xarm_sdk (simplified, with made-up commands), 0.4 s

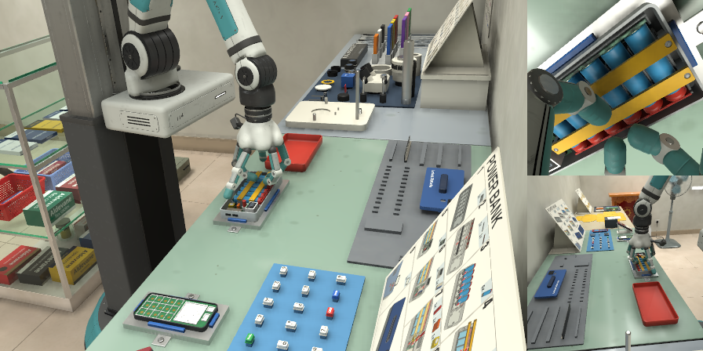R 412 -91 803, 1 -5 -100, 98 17 0, 21, tips 0 -19 132, 111 -36 131, 11 15 132, -11 15 133, -112 -37 129. Base. Camera 972 -1015 1343, -46 77 -44, 87 48 -7
arm.set_servo_cartesian([412.4, -90.8, 803.2, -179.8, 3.1, 100.0])
arm.set_gripper_position(112)
arm.move_thumb(0.0, -18.6, 132.5)
arm.move_index(111.1, -35.9, 130.9)
arm.move_middle(10.7, 14.7, 132.3)
arm.move_ring(-10.9, 15.0, 132.6)
arm.move_little(-112.4, -36.8, 129.1)
base.move(0.0, 0.0, 0.0)

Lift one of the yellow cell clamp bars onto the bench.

arm.set_servo_cartesian([412.7, -91.3, 789.1, -180.0, 3.1, 100.3])
arm.set_gripper_position(114)
arm.move_thumb(0.0, -18.1, 132.7)
arm.move_index(113.2, -36.4, 128.7)
arm.move_middle(10.9, 14.7, 132.6)
arm.move_ring(-10.9, 14.6, 132.7)
arm.move_little(-113.0, -36.5, 129.3)
base.move(-0.3, 0.2, 0.0)
